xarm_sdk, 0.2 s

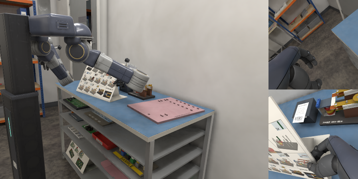R 511 -6 124, -25 87 -43, 87 0 -50, 0, tips 15 38 124, 24 51 125, 6 51 124, -10 43 56, -22 42 51. L 263 536 192, 0 0 -100, -18 -98 0, 35, tips 16 -22 124, 24 -72 125, 7 -72 126, -10 -40 66, -22 -39 59. Base. Camera -415 -967 428, 74 62 -25, 65 -76 4
right.set_servo_cartesian([511.5, -6.3, 124.2, -131.0, -48.8, 49.0])
right.set_gripper_position(0)
right.move_thumb(15.4, 38.1, 124.2)
right.move_index(24.0, 50.7, 125.2)
right.move_middle(6.5, 51.1, 124.0)
right.move_ring(-9.7, 42.9, 55.8)
right.move_little(-21.8, 41.5, 51.2)
left.set_servo_cartesian([263.1, 536.3, 192.4, 179.9, -0.1, -10.7])
left.set_gripper_position(313)
left.move_thumb(15.8, -21.7, 123.8)
left.move_index(23.8, -71.8, 125.0)
left.move_middle(6.6, -72.3, 125.8)
left.move_ring(-9.7, -40.1, 66.0)
left.move_little(-21.6, -38.8, 59.4)
base.move(0.0, 0.0, 0.0)

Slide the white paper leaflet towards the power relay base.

right.set_servo_cartesian([509.1, -34.0, 122.6, -131.0, -48.7, 48.6])
right.move_thumb(17.1, 57.9, 116.5)
right.move_index(20.8, 39.8, 120.4)
right.move_middle(5.7, 44.4, 120.3)
right.move_ring(-9.8, 42.3, 55.9)
right.move_little(-21.5, 41.5, 51.2)
left.set_servo_cartesian([263.3, 536.2, 192.4, 179.9, -0.1, -10.7])
left.set_gripper_position(314)
left.move_thumb(16.4, -21.5, 123.9)
left.move_index(23.7, -72.2, 125.1)
left.move_ring(-9.8, -40.1, 65.4)
left.move_little(-21.4, -38.9, 59.4)
base.move(-0.1, 0.1, 0.0)
